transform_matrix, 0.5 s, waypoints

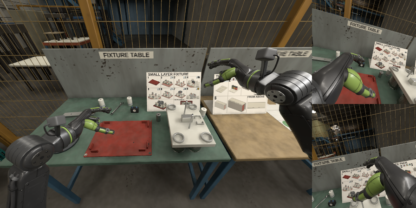R 540 -215 407, 55 67 -51, 83 -37 41, 93, tips 15 -7 124, 24 101 125, 6 101 125, -10 40 66, -21 39 59. L 438 190 255, 43 -71 -56, -90 -38 -22, 93, tips 15 7 124, 24 -101 125, 6 -101 125, -10 -40 66, -21 -39 59. Base. Camera 109 -1 582, 80 0 -60, 0 -100 0
right matrix: -0.085 0.832 0.548 0.540 0.647 -0.373 0.666 -0.215 0.758 0.411 -0.506 0.407; gripper: 0.093; thumb: 0.015 -0.007 0.124; index: 0.024 0.101 0.125; middle: 0.006 0.101 0.125; ring: -0.010 0.040 0.066; little: -0.021 0.039 0.059
left matrix: 0.052 -0.900 0.433 0.438 -0.598 -0.375 -0.708 0.190 0.799 -0.222 -0.558 0.255; gripper: 0.093; thumb: 0.015 0.007 0.124; index: 0.024 -0.101 0.125; middle: 0.006 -0.101 0.125; ring: -0.010 -0.040 0.066; little: -0.021 -0.039 0.059
base: 0.000 0.000 0.000

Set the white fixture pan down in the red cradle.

right matrix: -0.167 0.917 0.363 0.579 0.818 -0.077 0.570 -0.222 0.551 0.392 -0.737 0.342; gripper: 0.084; thumb: 0.015 -0.001 0.125; index: 0.023 0.097 0.125; middle: 0.006 0.097 0.125; ring: -0.009 0.040 0.066
left matrix: -0.063 -0.963 0.262 0.436 -0.804 -0.107 -0.584 0.102 0.591 -0.248 -0.768 0.233; gripper: 0.083; thumb: 0.015 0.001 0.125; index: 0.024 -0.096 0.125; middle: 0.006 -0.096 0.125; ring: -0.009 -0.040 0.066
